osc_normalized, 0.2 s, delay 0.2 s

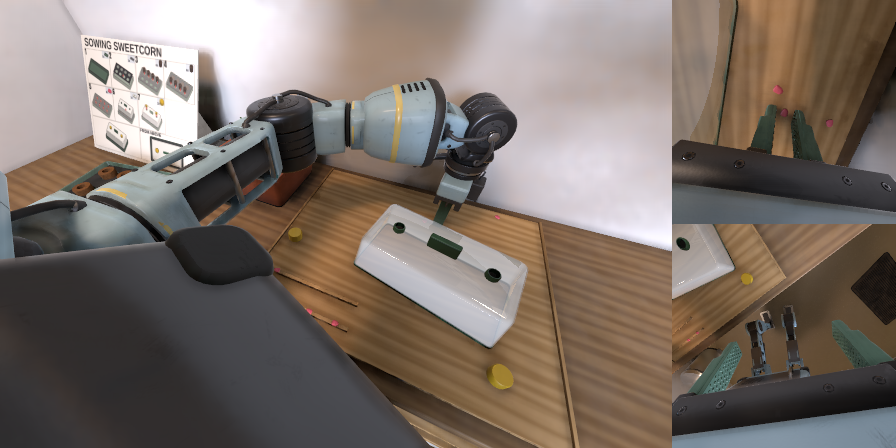R 339 -137 271, 0 0 -100, 0 -100 0, 110. L 615 162 27, 0 0 -100, 97 25 0, 20. Base. Head 46 48. Camera 194 57 408, 47 48 -74, 72 -70 0

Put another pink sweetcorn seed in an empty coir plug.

[0.000, 0.000, 0.000, 0.000, 0.000, 0.000, -1.00, 0.000, 0.000, -0.024, 0.000, 0.000, 0.000, 0.64, 0.000, 0.000, 0.000, 0.000, 0.000]
